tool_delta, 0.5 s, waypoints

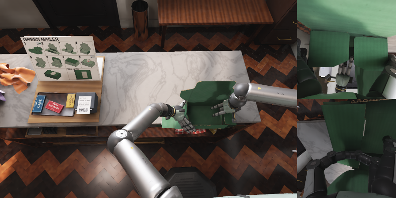R 488 1013 367, 22 97 11, -98 22 -2, 0, tips 0 -9 126, 23 85 142, 0 2 126, -23 89 140. L 265 1048 347, 82 58 4, -6 1 100, 126, tips 0 98 129, 23 -98 131, 0 -94 134, -23 -99 132. Base. Camera 1940, 1 92 40, 100 -1 0

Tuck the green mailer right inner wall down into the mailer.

R499496505494501499500t500508496i500503498m500492495r500503498 L502501502499500501500t500497503i500500500m500500500r500498497 B500500500
